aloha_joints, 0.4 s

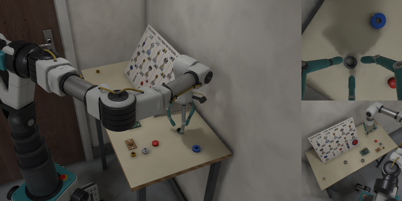R joints 83 106 -84 94 -88 85 15, 319 -631 37, 0 0 -100, -89 46 0, 46, tips 0 -29 200, 25 14 199, -25 15 200. Torso joints 304. Base. Camera -523 -985 875, 68 40 -61, 51 -86 0
[1.448, 1.858, -1.459, 1.637, -1.530, 1.491, 0.262, 0.26, 0.000, -0.029, 0.200, 0.025, 0.014, 0.199, -0.025, 0.015, 0.200, 0.304, 0.000, 0.000, 0.000]

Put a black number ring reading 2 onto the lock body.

[1.444, 1.852, -1.465, 1.632, -1.530, 1.480, 0.262, 0.26, 0.000, -0.029, 0.200, 0.026, 0.014, 0.199, -0.025, 0.015, 0.200, 0.304, 0.000, 0.000, 0.000]
